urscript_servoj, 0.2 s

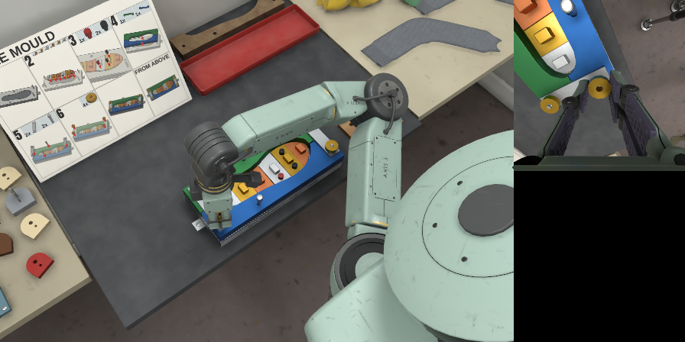R joints 49 101 -64 131 -64 102 -156, 529 100 104, 0 0 -100, -89 46 0, 27. Torso joints 581. Base. Camera 143 312 1038, 39 -31 -87, -60 -80 2
servoj([0.8629, 1.7578, -1.1143, 2.2885, -1.1228, 1.7790, -2.7140])
rq_move(198)
set_torso([0.581])
set_base([0.000, 0.000, 0.0000])

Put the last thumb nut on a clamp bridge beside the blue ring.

servoj([0.8638, 1.7539, -1.1191, 2.2931, -1.1287, 1.7759, -2.7127])
rq_move(225)
set_base([0.000, 0.000, 0.0002])
